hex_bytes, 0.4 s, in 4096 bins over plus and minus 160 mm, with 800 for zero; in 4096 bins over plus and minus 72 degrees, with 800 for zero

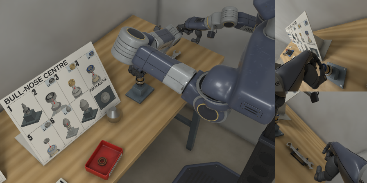R 226 925 1157, -21 96 18, -86 -27 44, 28, tips 16 17 107, 16 77 107, 6 43 74, -10 40 66, -21 39 60. L 12 961 951, 0 100 0, 98 0 19, 4, tips 20 -33 107, 18 -60 109, 6 -44 66, -10 -41 58, -21 -40 53. Base. Camera 1077, 0 75 67, 100 0 0

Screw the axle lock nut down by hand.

8058017FF800800800B558008008008008008008008008008008008008008008008047EA8017FF7FBB9EFFF8008008008008008008007F37DE8017F97F37FB7F47EF800800800
